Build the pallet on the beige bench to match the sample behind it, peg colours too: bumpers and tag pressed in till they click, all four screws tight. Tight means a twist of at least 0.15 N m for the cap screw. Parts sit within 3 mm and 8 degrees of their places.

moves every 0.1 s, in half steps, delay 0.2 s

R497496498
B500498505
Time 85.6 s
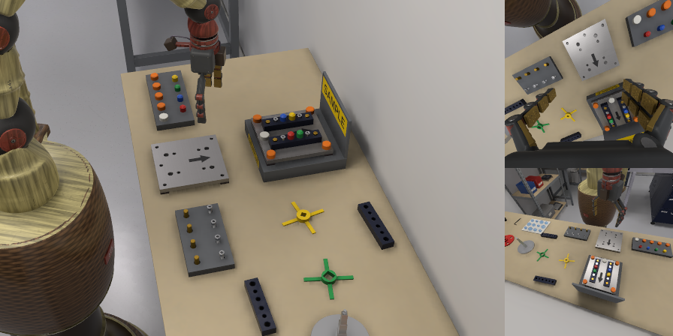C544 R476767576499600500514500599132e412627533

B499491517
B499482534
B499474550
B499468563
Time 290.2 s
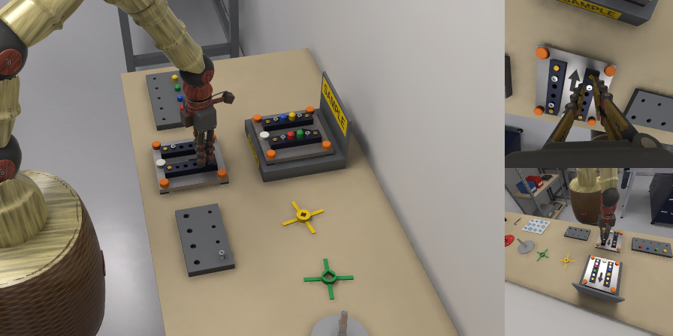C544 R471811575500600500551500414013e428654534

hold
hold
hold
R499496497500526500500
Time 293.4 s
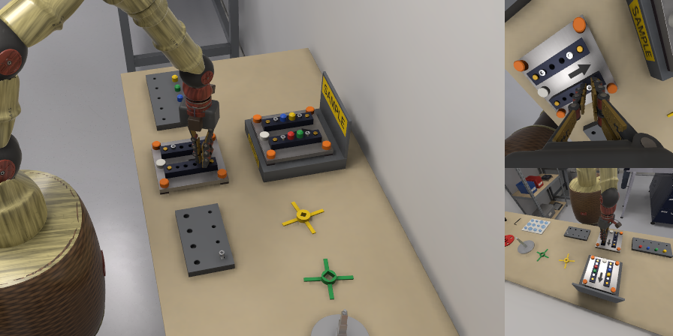C544 R471811575500600500590500456010e428655534

R499496497500502500500
hold
hold
R499496497500500500510
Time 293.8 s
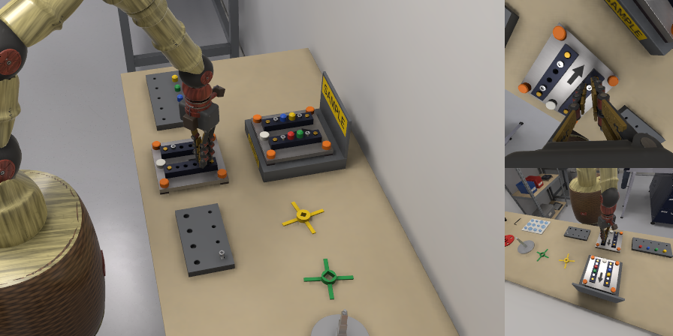C544 R471811575500600500583500444010e428655534

R499496497500500500508
hold
hold
hold
hold
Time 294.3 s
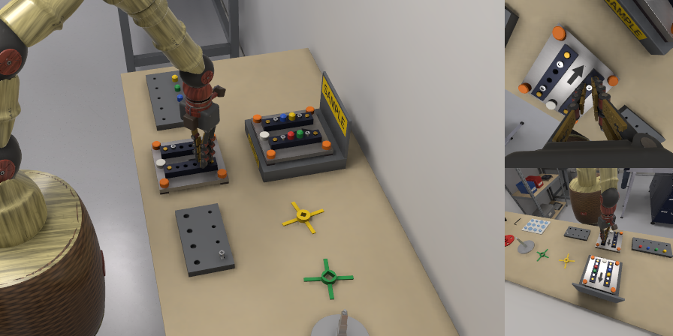C544 R471811575500600500583500444018e428655534

R497496498500472500500
R497494498501424498500
R498494496501388498500
R498494496500376500500
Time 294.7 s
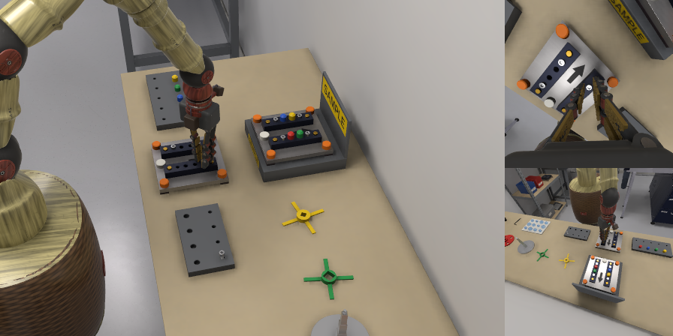C544 R471811575500600500594500465018e427654534

R499496497498374499500
R501496498498374499500
R499498497500374500500
R499496497500374500500
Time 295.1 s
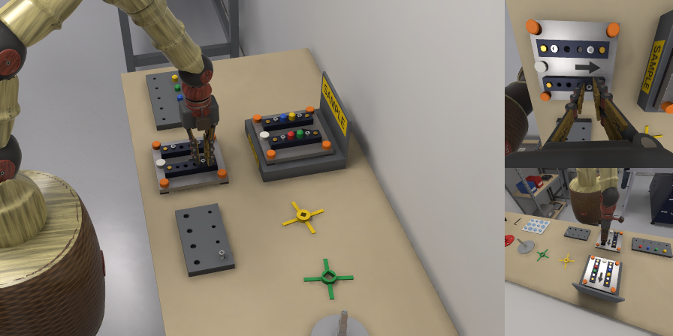C544 R471810575500600500586500550018e427654534

R499496497500374500500
R499496497500374500500
R499496497500374500500
R499496497498372499500
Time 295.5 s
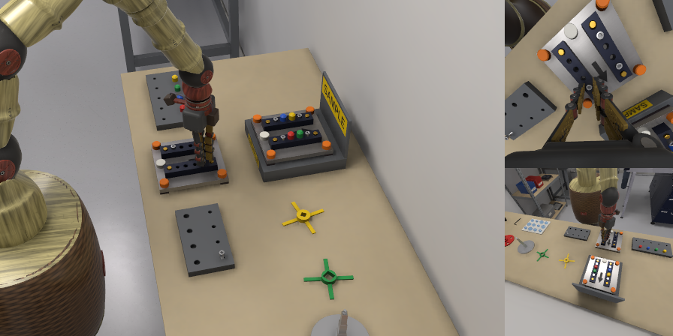C544 R471810575500600500515500599018e427654534

R501496498498372499500
R498498499500374500500
R498498499500374500500
R499496497500374500500
